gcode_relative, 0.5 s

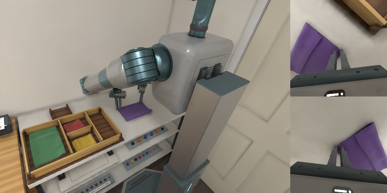R 573 -211 4, -6 8 -100, -70 71 10, 12. L 584 10 4, -7 -7 -99, 70 71 -10, 13. Base. Camera -319 550 855, 62 -56 -56, -60 -79 12

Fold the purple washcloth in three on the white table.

T1 G91 G1 X-3.1 Y2.9 Z-0.8 A-0.3 B0.4 C0.0 S3.9
T2 G91 G1 X-4.0 Y-3.8 Z-0.8 A0.4 B-0.2 C0.0 S3.9
